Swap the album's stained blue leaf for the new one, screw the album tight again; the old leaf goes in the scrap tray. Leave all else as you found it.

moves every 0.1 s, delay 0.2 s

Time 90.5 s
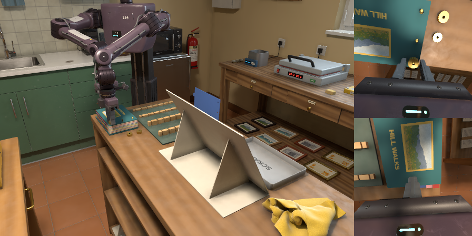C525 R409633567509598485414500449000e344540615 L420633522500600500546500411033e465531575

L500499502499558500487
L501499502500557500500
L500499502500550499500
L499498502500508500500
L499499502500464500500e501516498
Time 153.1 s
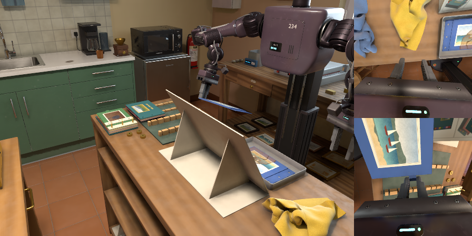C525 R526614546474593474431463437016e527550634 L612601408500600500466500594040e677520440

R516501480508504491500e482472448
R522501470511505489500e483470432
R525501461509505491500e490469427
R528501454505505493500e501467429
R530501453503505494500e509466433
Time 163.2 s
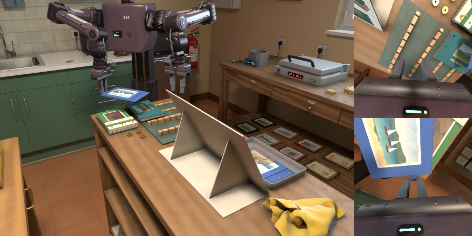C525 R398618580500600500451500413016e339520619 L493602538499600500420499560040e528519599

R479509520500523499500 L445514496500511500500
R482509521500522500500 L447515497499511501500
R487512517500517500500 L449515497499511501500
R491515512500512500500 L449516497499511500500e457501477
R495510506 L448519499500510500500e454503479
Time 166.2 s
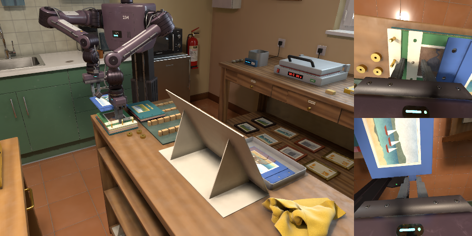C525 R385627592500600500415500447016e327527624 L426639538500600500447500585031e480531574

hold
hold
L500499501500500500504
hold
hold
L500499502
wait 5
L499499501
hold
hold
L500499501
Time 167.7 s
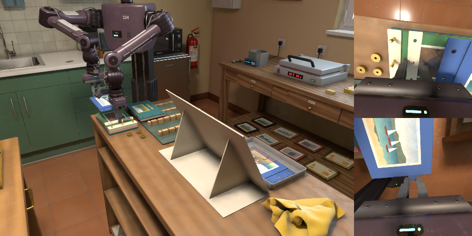C525 R385627592500600500415500447016e327527624 L426639538500600500447500585027e479531574

hold
L500498501
L500490502
L500481501
L502477498
L505478494
L511484484
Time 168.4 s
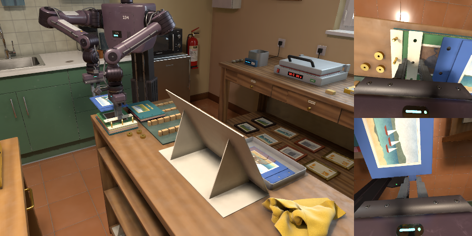C525 R385627592500600500415500447016e327527624 L426632537500600500447500585027e481528575

R500500500 L518491473
R504500493 L521496468500501500500
R510500486 L521499467
R513500483499501500500 L518499470
R513501482 L516499476
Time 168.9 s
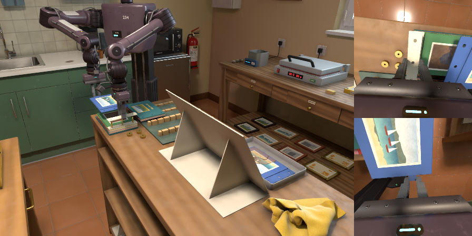C525 R387627588500600500415500447016e330528623 L435628522500600500448500585027e480527575

R512500482 L509498487
R510500485
R506500492
hold
hold
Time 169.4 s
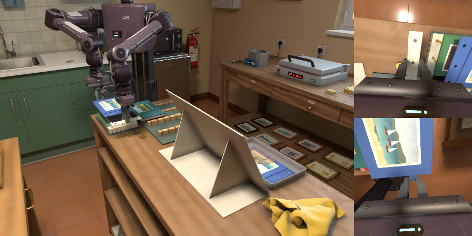C525 R393628579500600500415500448016e338529618 L439628515500600500448500585027e477529574

hold
hold
hold
L500500503
R499498501
hold
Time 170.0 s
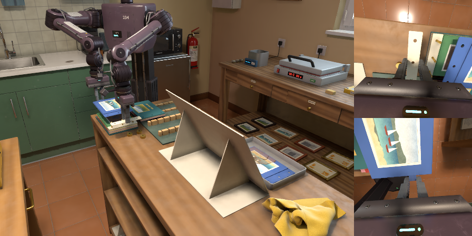C525 R393628579500600500415500448016e338529618 L439628515500600500448500585027e477529574

hold
hold
R503500496
R507500490
R510500487 L501499502
R510500486
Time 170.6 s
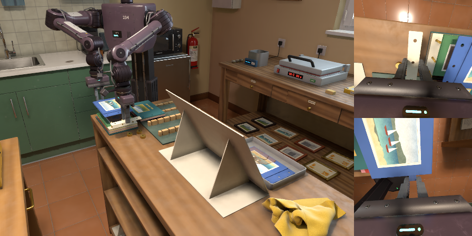C525 R394628577500600500415500448016e340530617 L439628515500600500448500585027e478529574

R508501488
R506503492498500500500
R502502497
hold
hold
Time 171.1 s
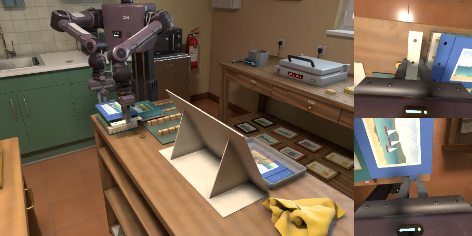C525 R399629571499600499415499448016e346531615 L440628515500600500448500585027e478529574

hold
R500500501
R500502501
R500505501e504501499
R500507501
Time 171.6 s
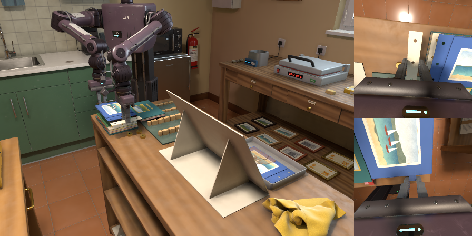C525 R399630570499600499415499448016e346531615 L439628515500600500448500585027e478529574

R500506502500500499500
R499505502
R499505502
R499504501
R499502501500501500500
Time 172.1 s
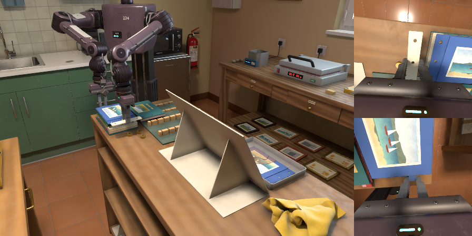C525 R399634570500600499415499448016e347533615 L439628515500600500448500585027e478529574

R500501502
hold
R499501502500499500500
hold
R499500501500498500500
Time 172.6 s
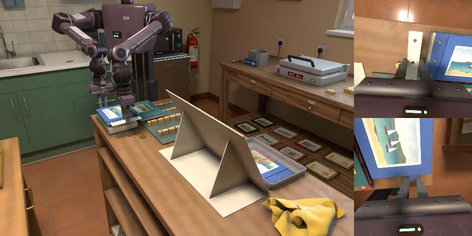C525 R399635570500600499414499448016e347534614 L439628515500600500448500585027e478529574

R499500501500499500500
R500501502500501500500
hold
R500500501499501500500
hold
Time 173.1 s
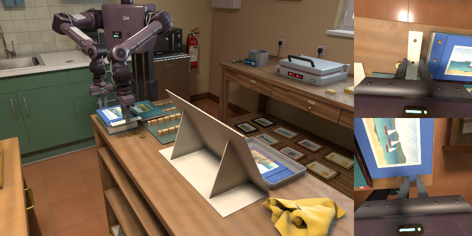C525 R399636570500600499415499448016e348534614 L439628515500600500448500585027e478529574

R499500501
R499500501500499500500
hold
hold
hold
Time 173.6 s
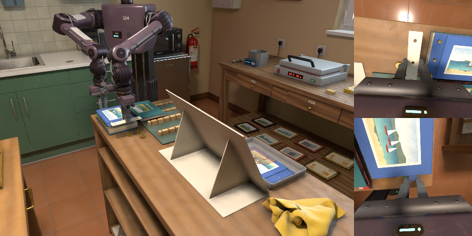C525 R399636570499600499415499448016e348534614 L439628515500600500448500585027e478529574

R500502502
R499504502
R499505502
R499505501500500500515
R500503501500500500514
hold
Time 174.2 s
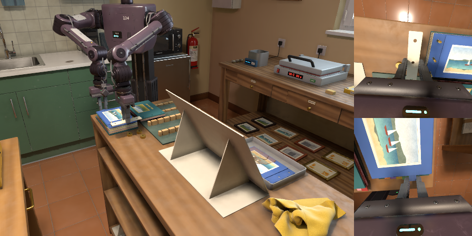C525 R399639570499600499415499448016e348536614 L439628515500600500448500585027e478529574

R499499502
hold
hold
L499499503
L494498511500501500500
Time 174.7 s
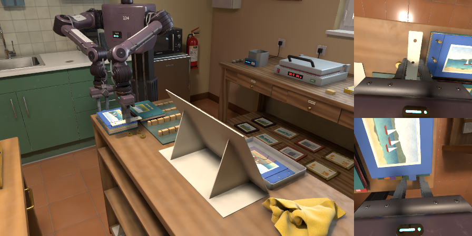C525 R399639570499600499415499448030e348536614 L439628515500600500448500585027e478529574

R499498502 L490497519
R499488502 L488497523
R502478503 L488497522
R513477512498500499500 L488498521
R523481523498500498470e500490500 L490500519
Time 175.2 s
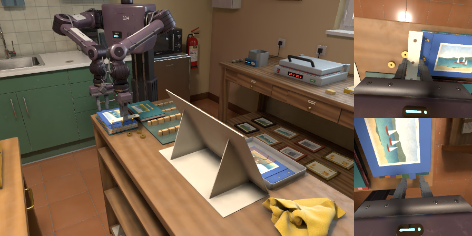C525 R399636570499600499415499448030e348535614 L435627523500600500448500586027e481528575

R532490531497500498500 L494505512500501500500e497505499
R539501535497500498500e510506496 L497508505
R541506538497500498500e515510495 L500506503500500500500
R541504536496500497500e519508495 L500500501
R540505537497500497500e521511496
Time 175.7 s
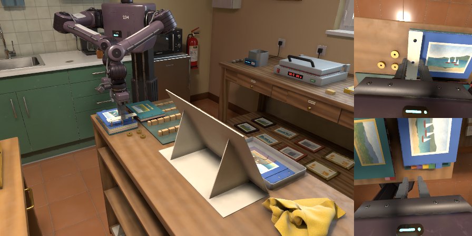C525 R415630585503600494415499448014e349533614 L432629529500600500449500586027e482528575

R538505536497500497500e523510496
R529509528498500498500
R518512518498500499500
R508508509
hold
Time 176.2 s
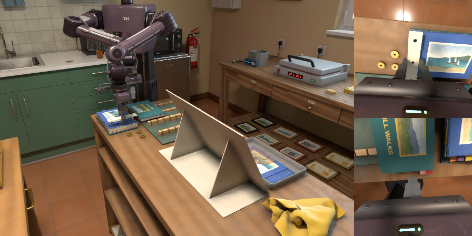C525 R436635602507599488415499448000e363539612 L432630529500600500449500586027e483529575

hold
hold
R500499502
L500500501
L500501501499499500500
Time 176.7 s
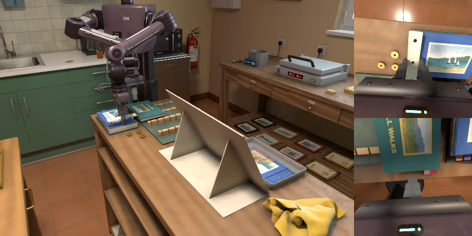C525 R436636603507599488415500448000e363540612 L432630529500600500449500586027e482529575

L499503501
L499504501
L499504501
L500504502
L500504502
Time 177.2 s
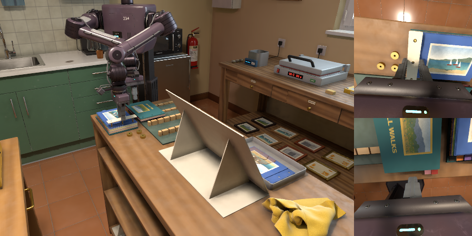C525 R436636603507599488415500448000e363540612 L432632529500600499448501586027e482530575

L500504502
L499504501
L499504501
L500504502
L500504502
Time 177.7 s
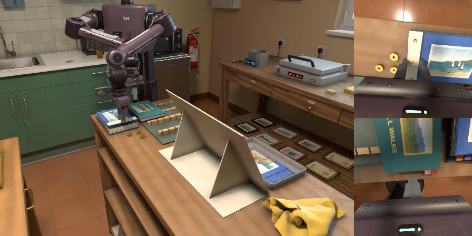C525 R436636603507599488415500448000e363540612 L431634529500600499448501586027e482532574

L500504502
L500503501
L500502501
L499500502
hold
